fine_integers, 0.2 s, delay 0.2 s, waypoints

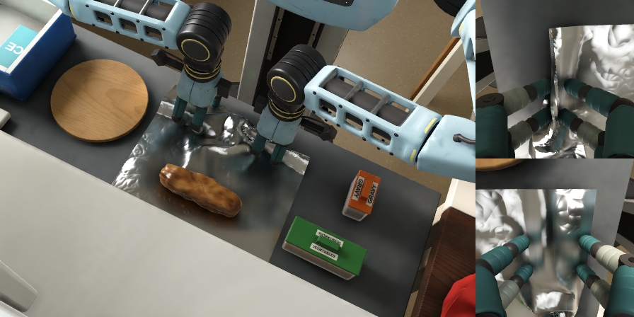R 271 -77 15, 0 0 -100, -100 -1 0, 51, tips 19 -34 131, 19 33 131, -19 33 131, -19 -34 131. L 269 73 13, 0 0 -100, 100 1 0, 11, tips 19 17 127, 19 -10 125, -19 -10 125, -19 11 125. Base. Camera 721 120 834, -43 -10 -90, -42 90 11
27058,-7693,1468,-22296,22088,-14,5122,1878,-3410,13126,1857,3332,13106,-1857,3296,13099,-1857,-3394,13133,26863,7259,1306,-22106,-22303,-20,1113,1857,1711,12730,1857,-1022,12515,-1857,-1048,12531,-1857,1053,12522,0,0,0

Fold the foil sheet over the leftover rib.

26964,-7718,1198,-22331,22115,48,508,1877,-1405,12723,1857,861,12611,-1857,693,12622,-1857,-713,12640,26874,7273,1273,-22209,-22247,-58,490,1857,1255,12930,1857,-971,12793,-1857,-876,12802,-1857,903,12806,-1,-8,-2
